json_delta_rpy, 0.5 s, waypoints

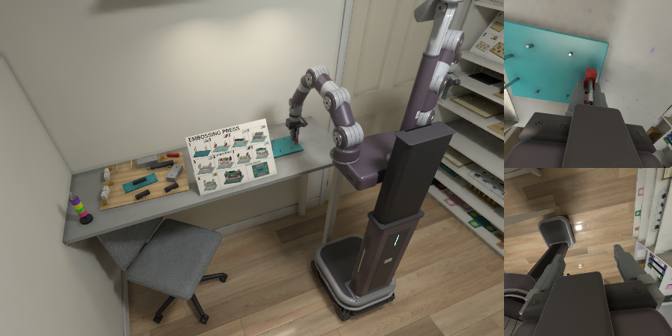R 231 -471 274, 0 0 -100, 0 -100 0, 94. L 494 223 59, 0 0 -100, 0 -100 0, 17. Base. Camera -844 904 1094, 73 -22 -65, -33 -94 -5

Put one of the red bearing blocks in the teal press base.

{"right": {"position": {"x": 0.1, "y": -0.3, "z": -0.1}}, "left": {"position": {"x": -0.1, "y": -0.5, "z": -12.5}, "grip": 0.00}, "base": {"forward": 0.0, "left": -0.1, "turn_left": 0.0}}
